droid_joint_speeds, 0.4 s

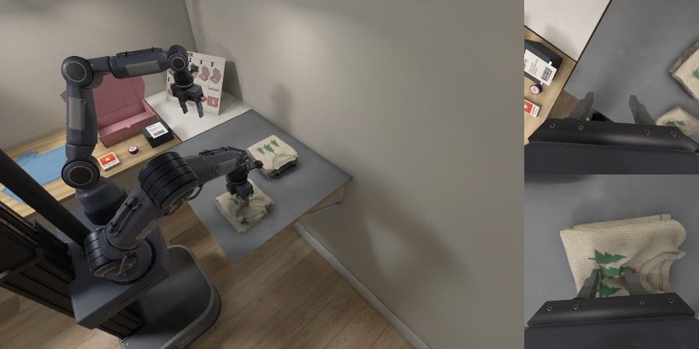R joints 10 37 20 98 -37 54 30, 485 -179 822, 0 5 -100, 0 -100 -5, 46. L joints -4 31 21 69 -34 92 -125, 518 178 1032, 0 9 -100, 50 -86 -8, 66. Torso joints 430. Base. Camera 225 -729 1582, 38 57 -73, 79 -61 -7

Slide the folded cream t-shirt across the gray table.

[0.18, -0.01, -0.02, -0.13, 0.04, 0.05, -0.27, 0.58, 0.00, 0.00, 0.00, 0.00, 0.00, 0.00, 0.00, 0.40, 0.000, 0.000, 0.000, 0.000]
